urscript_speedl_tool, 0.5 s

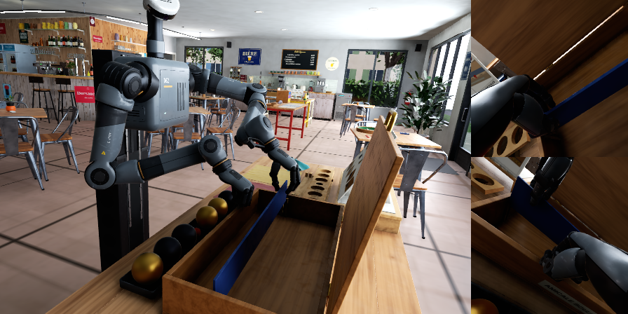R 39 408 884, 2 100 2, 92 -1 -40, 0, tips 37 65 102, 25 44 64, 6 40 65, -13 37 60. L 180 353 942, 0 100 0, -92 0 40, 20, tips 17 -29 123, 25 -65 125, 6 -65 125, -14 -65 121. Base. Camera 495, 1 26 97, 100 -6 0

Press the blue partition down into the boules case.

speedl(in_tool([0.000, 0.000, 0.000, 0.00, 0.00, 0.00]), a=5) # right
rq_move(255) # right
set_thumb([0.000, -0.002, 0.001]) # right
set_index([0.000, 0.000, 0.000]) # right
set_middle([0.000, 0.000, 0.000]) # right
set_ring([0.000, 0.000, 0.000]) # right
speedl(in_tool([-0.001, 0.037, -0.003, 0.00, 0.00, 0.00]), a=5) # left
rq_move(205) # left
set_thumb([0.000, -0.004, 0.000]) # left
set_index([0.000, 0.000, 0.000]) # left
set_middle([0.000, 0.000, 0.000]) # left
set_ring([0.000, 0.000, 0.000]) # left
set_base([0.000, 0.000, 0.000])
